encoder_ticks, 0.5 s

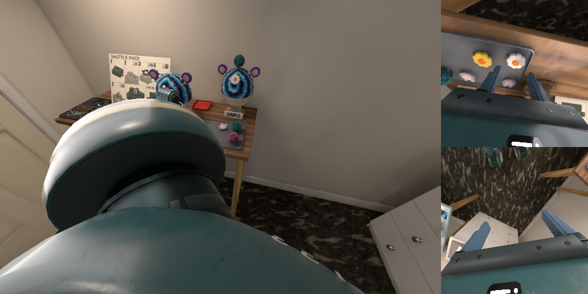R joints 121 7 -76 69 -65 115 -108, 417 0 1269, 0 0 -100, 0 100 0, 110. L joints -30 34 66 112 45 -97 7, 205 639 910, 29 28 -91, -69 73 1, 56. Torso joints 405. Base. Head 61 44. Camera 69 71 1336, 35 62 -70, 87 -49 0
3419,2130,1180,2838,1305,3358,815,110,1712,2433,2804,3326,2555,949,2131,56,405,0,0,2048,2741,2553

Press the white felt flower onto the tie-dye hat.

3419,2130,1180,2838,1305,3358,815,110,1718,2415,2776,3292,2536,999,2113,56,405,0,0,2048,2740,2553
